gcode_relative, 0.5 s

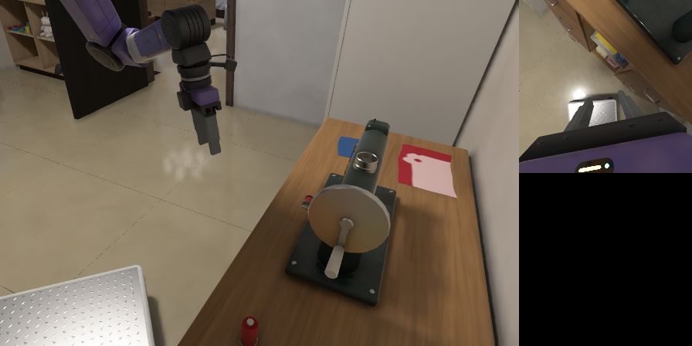R 577 -94 913, 14 -8 -99, 18 -98 11, 55. Camera 392 -803 1334, 34 75 -56, 93 -37 7

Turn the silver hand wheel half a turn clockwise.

G91 G1 X10.3 Y-122.3 Z0.1 A-6.9 B-7.6 C12.2 S55.2
